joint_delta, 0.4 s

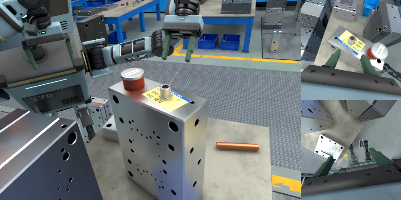R joints 161 -4 -67 75 -58 115 -86, 381 70 505, -6 0 -100, 0 -100 0, 110. L joints 145 56 -56 65 -77 101 -28, 610 416 519, 45 -50 -74, -74 -67 0, 63. Torso joints 198. Camera 1161 129 761, -80 28 -53, 38 92 -9

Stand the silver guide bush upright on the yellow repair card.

L511519507496506527489500
